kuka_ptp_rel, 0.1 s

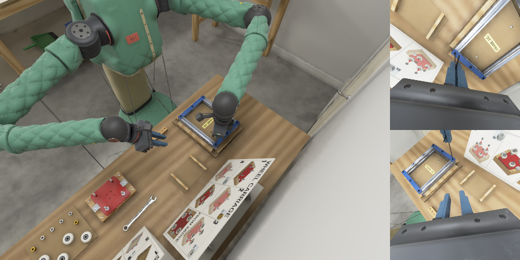R joints 72 80 -65 127 99 -53 -11, 661 -326 170, 41 58 -70, 81 -58 0, 22. L joints 98 13 -92 85 -83 90 -79, 799 -145 149, 0 0 -100, -48 88 0, 2. Torso joints 591. Base. Camera 1018 -549 974, -32 37 -87, 74 67 2

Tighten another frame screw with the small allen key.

R: PTP_REL {A1 0.04, A2 0.00, A3 0.03, A4 0.00, A5 0.03, A6 -0.05, A7 0.02}
L: PTP_REL {A1 0.67, A2 0.26, A3 -0.50, A4 0.15, A5 0.54, A6 -0.44, A7 5.20}
L: GRIP(0.0)
